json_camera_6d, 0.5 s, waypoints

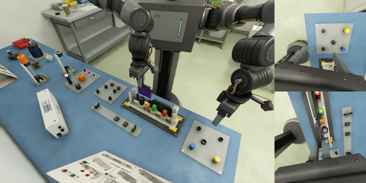R 18 -40 657, 4 68 73, -56 62 -55, 11. L 348 102 544, 4 68 73, -75 51 -43, 84. Base. Camera 623, -4 -68 -73
{"right": {"position": [0.018, -0.040, 0.657], "rotation": [0.827, 0.391, -0.405, -0.562, 0.620, -0.548], "gripper": 0.011}, "left": {"position": [0.348, 0.102, 0.544], "rotation": [0.662, 0.529, -0.532, -0.749, 0.506, -0.428], "gripper": 0.084}, "base": [0.000, 0.000, 0.000]}

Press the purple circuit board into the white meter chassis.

{"right": {"position": [0.015, -0.034, 0.670], "rotation": [0.827, 0.391, -0.405, -0.562, 0.620, -0.548], "gripper": 0.000}, "left": {"position": [0.348, 0.102, 0.544], "rotation": [0.662, 0.529, -0.531, -0.749, 0.506, -0.428], "gripper": 0.084}, "base": [0.000, 0.000, 0.000]}
